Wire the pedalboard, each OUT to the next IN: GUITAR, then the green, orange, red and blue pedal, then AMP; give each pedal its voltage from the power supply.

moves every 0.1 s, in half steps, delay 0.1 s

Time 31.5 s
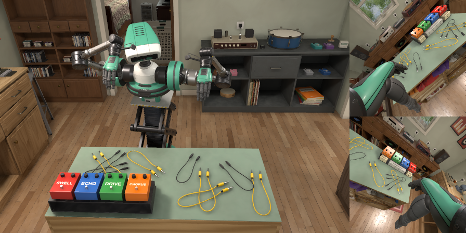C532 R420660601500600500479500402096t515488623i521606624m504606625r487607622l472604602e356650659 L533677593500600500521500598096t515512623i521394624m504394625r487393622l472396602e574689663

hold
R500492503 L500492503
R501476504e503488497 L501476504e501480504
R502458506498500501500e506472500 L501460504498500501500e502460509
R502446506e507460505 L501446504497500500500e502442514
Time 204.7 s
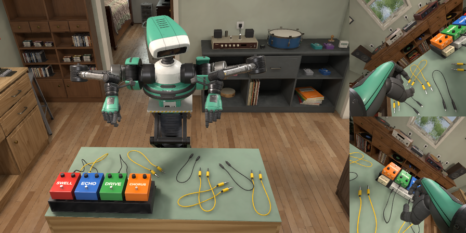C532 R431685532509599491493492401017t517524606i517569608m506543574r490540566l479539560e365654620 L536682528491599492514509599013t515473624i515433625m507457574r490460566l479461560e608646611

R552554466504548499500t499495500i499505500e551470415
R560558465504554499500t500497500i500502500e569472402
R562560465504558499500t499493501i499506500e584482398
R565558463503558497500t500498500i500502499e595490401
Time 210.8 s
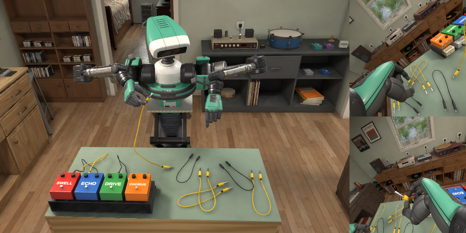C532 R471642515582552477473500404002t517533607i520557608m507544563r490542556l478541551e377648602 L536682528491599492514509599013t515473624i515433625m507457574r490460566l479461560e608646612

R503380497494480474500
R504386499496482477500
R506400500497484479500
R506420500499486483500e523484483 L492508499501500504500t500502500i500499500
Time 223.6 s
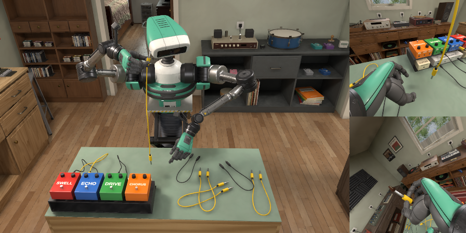C532 R476603517597525495495500400003t518533607i520557608m507545563r490543556l478542551e385643595 L492722516443582503506500600031t515485624i515421625m507457574r490460566l479461560e590656583

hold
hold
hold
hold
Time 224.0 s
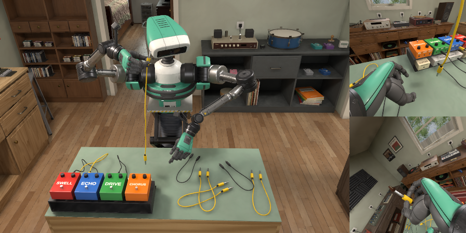C532 R476603517597525495495500400003t518533607i520557608m507545563r490543556l478542551e385643595 L492722516443582503506500600031t515485624i515421625m507457574r490460566l479461560e590656583

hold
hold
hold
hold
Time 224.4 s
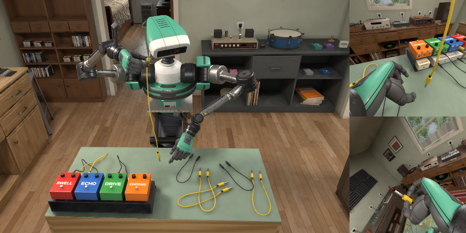C532 R476603517597525495495500400003t518533607i520557608m507545563r490543556l478542551e385643595 L492722516443582503506500600031t515485624i515421625m507457574r490460566l479461560e590656583

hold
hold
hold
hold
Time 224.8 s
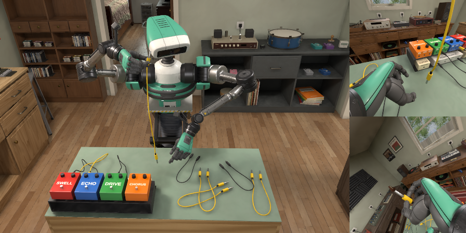C532 R476603517597525495495500400003t518533607i520557608m507545563r490543556l478542551e385643595 L492722516443582503506500600031t515485624i515421625m507457574r490460566l479461560e590656583

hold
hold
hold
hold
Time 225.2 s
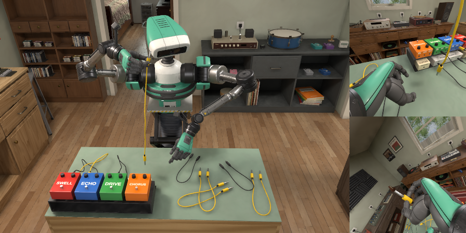C532 R476603517597525495495500400003t518533607i520557608m507545563r490543556l478542551e385643595 L492722516443582503506500600031t515485624i515421625m507457574r490460566l479461560e590656583

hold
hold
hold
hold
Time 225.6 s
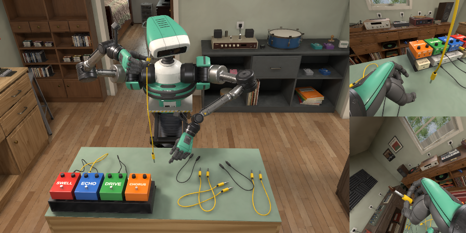C532 R476603517597525495495500400003t518533607i520557608m507545563r490543556l478542551e385643595 L492722516443582503506500600031t515485624i515421625m507457574r490460566l479461560e590656583

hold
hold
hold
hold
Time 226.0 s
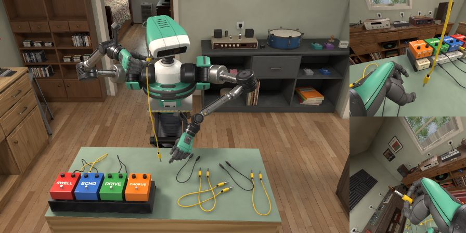C532 R476603517597525495495500400003t518533607i520557608m507545563r490543556l478542551e385643595 L492722516443582503506500600031t515485624i515421625m507457574r490460566l479461560e590656583

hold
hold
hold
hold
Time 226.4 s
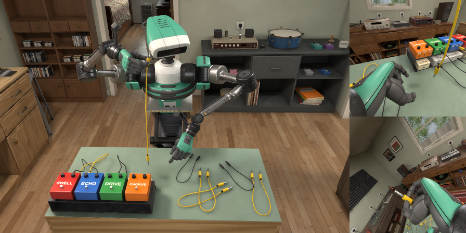C532 R476603517597525495495500400003t518533607i520557608m507545563r490543556l478542551e385643595 L492722516443582503506500600031t515485624i515421625m507457574r490460566l479461560e590656583

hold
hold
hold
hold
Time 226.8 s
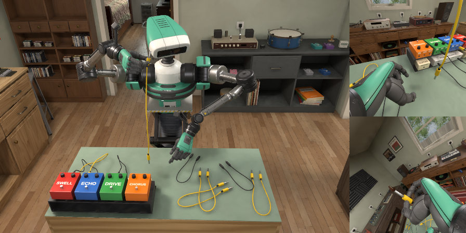C532 R476603517597525495495500400003t518533607i520557608m507545563r490543556l478542551e385643595 L492722516443582503506500600031t515485624i515421625m507457574r490460566l479461560e590656583

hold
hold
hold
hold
